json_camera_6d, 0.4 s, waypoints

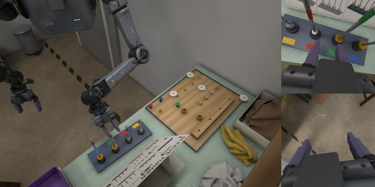R -608 90 982, 4 81 58, -100 7 -3, 94. L -132 191 870, 45 84 30, -73 54 -43, 42. Base. Camera 1632, -2 -64 -77
{"right": {"position": [-0.608, 0.090, 0.982], "rotation": [0.065, 0.582, -0.811, -0.997, 0.071, -0.030], "gripper": 0.094}, "left": {"position": [-0.132, 0.191, 0.870], "rotation": [0.522, 0.026, -0.853, -0.726, 0.538, -0.428], "gripper": 0.042}, "base": [0.000, 0.000, 0.000]}

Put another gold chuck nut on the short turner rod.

{"right": {"position": [-0.608, 0.089, 0.982], "rotation": [0.065, 0.582, -0.811, -0.997, 0.071, -0.030], "gripper": 0.094}, "left": {"position": [-0.006, 0.115, 0.934], "rotation": [0.470, 0.062, -0.881, -0.783, 0.490, -0.383], "gripper": 0.042}, "base": [0.000, 0.000, 0.000]}
